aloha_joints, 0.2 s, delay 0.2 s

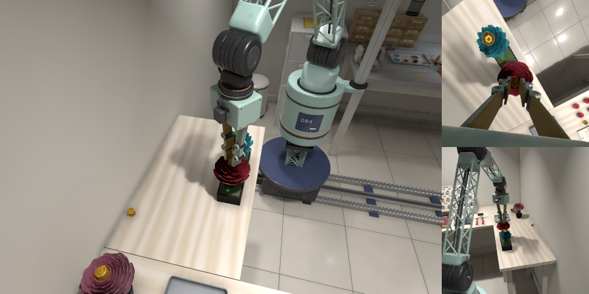R joints 24 31 100 0 50 -165, 725 -303 196, 0 0 -100, 63 78 0, 24. Torso joints 21. Base. Camera 1278 -208 788, -69 -17 -70, -23 97 0
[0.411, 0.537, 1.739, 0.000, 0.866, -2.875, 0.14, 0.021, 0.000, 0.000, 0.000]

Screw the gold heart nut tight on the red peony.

[0.412, 0.536, 1.741, 0.000, 0.863, -2.373, 0.11, 0.022, 0.000, 0.000, 0.000]
